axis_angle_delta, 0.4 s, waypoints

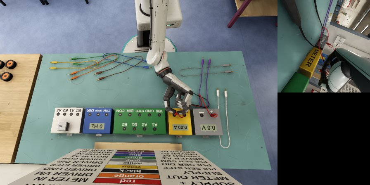R 793 35 92, 93 -24 -27, 26 97 2, 0, tips 25 53 154, 28 77 157, 9 64 89, -14 61 80, -31 59 73. Base. Camera 896 -118 774, -32 -2 -95, 7 100 -5

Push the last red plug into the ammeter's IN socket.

position: 0.0 0.0 -0.7; rotation: 0.69 -0.72 0.09 0.4; gripper: 0.0; thumb: 0.2 1.1 -0.6; index: 0.1 -1.1 -0.6; middle: 0.0 0.0 0.0; ring: 0.0 0.0 0.0; little: 0.1 -0.1 0.0
